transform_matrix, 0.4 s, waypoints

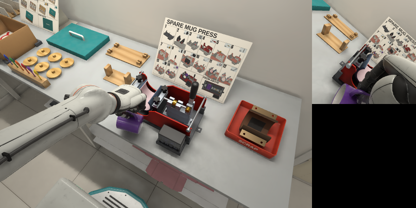R 497 68 125, 3 -2 -100, 99 10 2, 0, tips 21 58 176, 34 70 178, 9 71 177, -14 58 82, -31 59 74. Base. Camera 223 -234 730, 50 31 -81, 51 -86 -2
matrix: -0.100 0.995 0.026 0.497 0.995 0.100 -0.024 0.068 -0.026 0.023 -0.999 0.125; gripper: 0.000; thumb: 0.021 0.058 0.176; index: 0.034 0.070 0.178; middle: 0.009 0.071 0.177; ring: -0.014 0.058 0.082; little: -0.031 0.059 0.074
base: 0.000 0.000 0.000

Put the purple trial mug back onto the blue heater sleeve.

matrix: -0.359 0.932 0.052 0.485 0.932 0.361 -0.029 0.067 -0.046 0.038 -0.998 0.136; thumb: 0.023 0.074 0.170; index: 0.032 0.062 0.175; middle: 0.008 0.065 0.174; ring: -0.015 0.060 0.080; little: -0.030 0.059 0.073
